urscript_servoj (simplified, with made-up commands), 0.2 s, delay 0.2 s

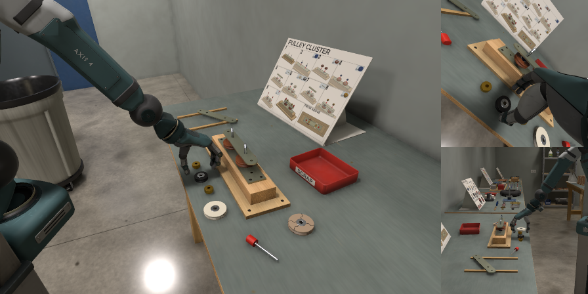R joints 58 13 133 -4 0, 318 -378 43, 1 -1 -100, 54 -84 1, 60, tips 15 9 125, 21 85 125, 4 84 125. Torso joints 580. Base. Camera -323 -593 505, 84 20 -51, 19 -98 -7
servoj([1.0045, 0.2319, 2.3244, -0.0710, 0.0001])
rq_move(95)
set_thumb([0.015, 0.009, 0.125])
set_index([0.021, 0.085, 0.125])
set_middle([0.004, 0.084, 0.125])
set_torso([0.580])
set_base([0.000, 0.000, 0.0000])

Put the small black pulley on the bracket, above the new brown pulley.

servoj([1.0050, 0.2549, 2.3281, -0.0978, 0.0000])
rq_move(94)
set_thumb([0.016, 0.009, 0.125])
set_base([0.000, 0.000, 0.0002])
